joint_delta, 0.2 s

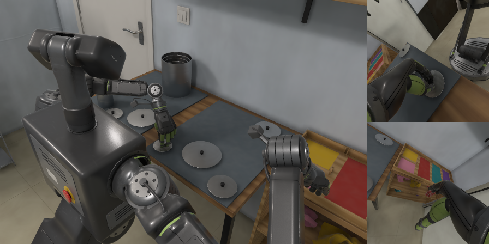R joints 114 104 -78 132 -97 93 -138, 310 -428 1070, 0 0 -100, 96 -29 0, 96, tips 15 -12 123, 21 106 124, 4 106 125, -13 107 122, -28 104 102. L joints 68 48 -80 95 111 -71 -73, 415 149 832, 0 -1 -100, 37 93 -1, 12, tips 15 -33 126, 25 -59 127, 6 -60 125, -10 -41 66, -21 -39 60. Torso joints 380. Base. Camera -213 -526 1611, 60 54 -59, 68 -74 2

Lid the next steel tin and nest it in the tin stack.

R500500500499500500499500 L499501498500495500500488t501485495i498509496m500506498r500500497l500500497 B500500500
